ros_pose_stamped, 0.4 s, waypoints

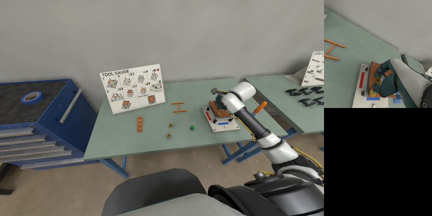R 445 -457 1006, -1 0 -100, 90 -43 0, 19, tips 14 29 124, 24 61 125, 6 65 125, -10 43 56, -22 42 51. Base. Head -12 48. Camera 73 -22 1503, 65 -14 -75, -21 -98 0
pose: {position: {x: 0.4450, y: -0.4569, z: 1.0065}, orientation: {x: -0.846, y: -0.533, z: 0.003, w: 0.001}}
gripper: {position: 0.0193}
thumb: {thumb_x: 0.0145, thumb_y: 0.0286, thumb_z: 0.1240}
index: {index_x: 0.0238, index_y: 0.0610, index_z: 0.1251}
middle: {middle_x: 0.0059, middle_y: 0.0647, middle_z: 0.1250}
ring: {ring_x: -0.0104, ring_y: 0.0428, ring_z: 0.0559}
little: {little_x: -0.0220, little_y: 0.0417, little_z: 0.0506}
base: {forward: 0.0000, left: 0.0000, turn_left: 0.000}
head: {pan: -0.210, tilt: 0.838}

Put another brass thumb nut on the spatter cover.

pose: {position: {x: 0.4772, y: -0.4645, z: 1.0038}, orientation: {x: -0.695, y: -0.719, z: 0.003, w: 0.000}}
gripper: {position: 0.0043}
thumb: {thumb_x: 0.0162, thumb_y: 0.0476, thumb_z: 0.1180}
index: {index_x: 0.0222, index_y: 0.0515, index_z: 0.1222}
middle: {middle_x: 0.0058, middle_y: 0.0548, middle_z: 0.1210}
ring: {ring_x: -0.0106, ring_y: 0.0429, ring_z: 0.0559}
little: {little_x: -0.0216, little_y: 0.0417, little_z: 0.0505}
base: {forward: 0.0000, left: -0.0001, turn_left: 0.000}
